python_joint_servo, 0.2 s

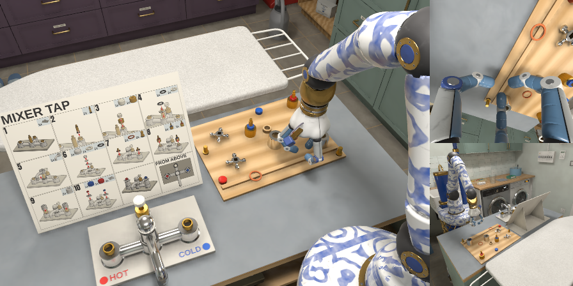R joints -16 17 -17 122 8 41 -5, 432 10 95, 0 1 -100, 100 -2 0, 26, tips 0 -21 133, 18 11 132, -18 11 133. Torso joints 532. Base. Camera -121 432 853, 64 -22 -73, -35 -94 -3
arm.servo_j([-0.280, 0.294, -0.292, 2.136, 0.137, 0.724, -0.086])
arm.gripper.move(0.026)
arm.move_thumb(0.000, -0.021, 0.133)
arm.move_index(0.018, 0.011, 0.132)
arm.move_middle(-0.018, 0.011, 0.133)
torso.move(0.532)
base.move(0.000, 0.000, 0.000)

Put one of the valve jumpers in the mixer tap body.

arm.servo_j([-0.138, 0.344, -0.290, 2.100, 0.149, 0.714, -0.381])
arm.gripper.move(0.027)
arm.move_thumb(0.000, -0.022, 0.133)
arm.move_index(0.018, 0.011, 0.133)
